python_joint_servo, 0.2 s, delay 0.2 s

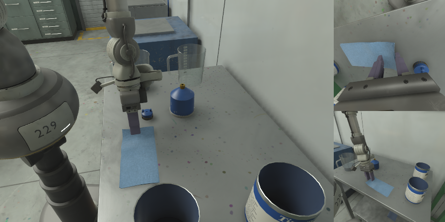R joints -53 47 -19 135 -25 -2 20, 332 150 33, 16 -16 -97, -68 69 -23, 34. Torso joints 270. Camera 687 -191 465, -45 65 -61, 83 55 -3
arm.servo_j([-0.925, 0.823, -0.335, 2.348, -0.431, -0.027, 0.346])
arm.gripper.move(0.034)
torso.move(0.270)

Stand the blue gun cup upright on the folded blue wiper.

arm.servo_j([-0.479, 0.644, 0.042, 2.362, -0.496, 0.141, 0.222])
arm.gripper.move(0.070)
